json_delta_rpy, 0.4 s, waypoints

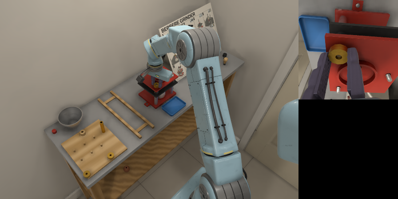R 572 -227 951, 0 0 -100, 96 29 0, 25. Base. Camera 19 331 1705, 49 -46 -74, -69 -73 0

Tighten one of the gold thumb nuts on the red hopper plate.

{"arm": {"position": {"x": -1.6, "y": -10.7, "z": -0.1}, "rotation": {"roll": 0.0, "pitch": 0.0, "yaw": -53.7}, "grip": 0.00}, "base": {"forward": -0.2, "left": 0.1, "turn_left": 0.0}}
